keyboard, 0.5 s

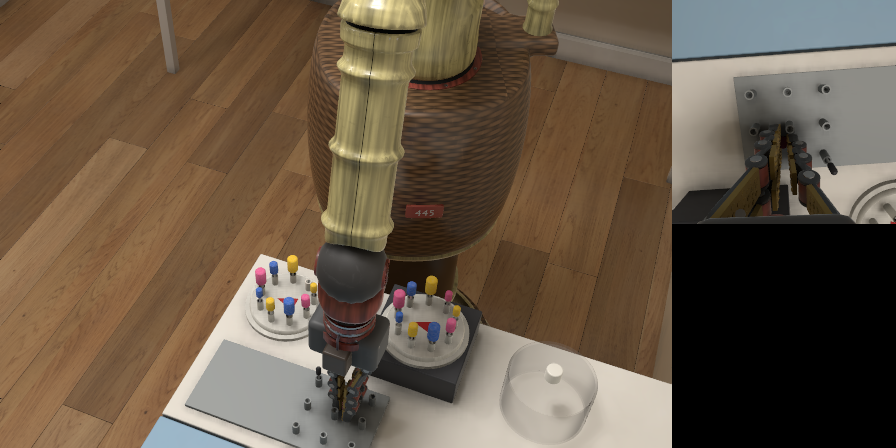R 26 1031 645, -1 100 0, -92 0 40, 6. Camera 1058, 1 73 69, 100 -1 0

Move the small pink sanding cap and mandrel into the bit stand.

> a14 r45 w14 q6 x6
